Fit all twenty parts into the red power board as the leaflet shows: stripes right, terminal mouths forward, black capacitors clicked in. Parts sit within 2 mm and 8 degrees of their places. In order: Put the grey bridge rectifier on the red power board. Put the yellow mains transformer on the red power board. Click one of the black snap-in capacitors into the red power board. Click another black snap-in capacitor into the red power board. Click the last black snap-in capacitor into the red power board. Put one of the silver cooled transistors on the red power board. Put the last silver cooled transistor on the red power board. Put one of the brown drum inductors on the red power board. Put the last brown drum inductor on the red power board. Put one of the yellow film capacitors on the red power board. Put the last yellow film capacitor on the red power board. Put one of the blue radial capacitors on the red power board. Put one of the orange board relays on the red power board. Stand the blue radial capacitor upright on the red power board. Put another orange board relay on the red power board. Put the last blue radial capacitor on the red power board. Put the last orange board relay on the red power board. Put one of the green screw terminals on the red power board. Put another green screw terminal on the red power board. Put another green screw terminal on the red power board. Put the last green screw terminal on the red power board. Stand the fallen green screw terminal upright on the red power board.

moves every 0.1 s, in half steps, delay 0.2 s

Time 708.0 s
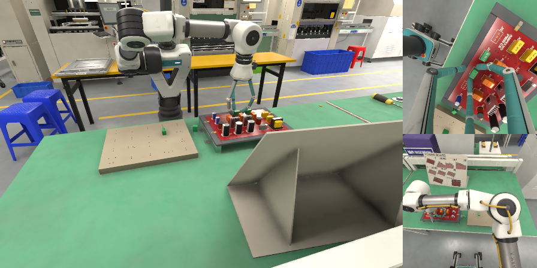C532 R536591442498599512526512404031t500483700i521512700m479512700e446513431

R481442494499466496500
R466456488500440493500e467504485
R454472481499416491500e457516475
R449484481499400491500e453526470
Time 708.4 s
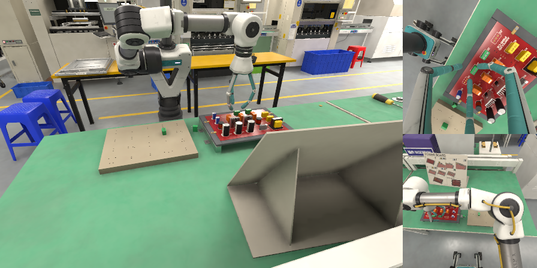C532 R535584442498599511533511406044t500472700i524514700m475514700e445512431

R451492481499394491500e456536467
R454494481500390490500e458544466
R457496485500388490500e465546469
R458498484499388491500e464544472
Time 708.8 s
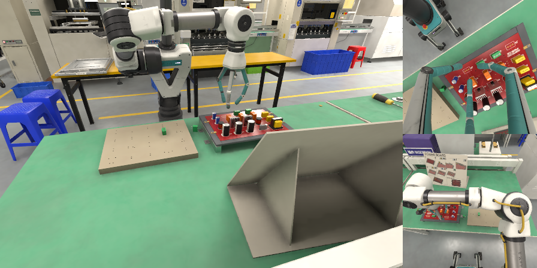C532 R527581438498600510574508434044t500472700i524514700m475514700e437514427

R461498484499388491500e467542475
R462498486499388491500e469538478
R462496486499386491500
R462498486498386494500
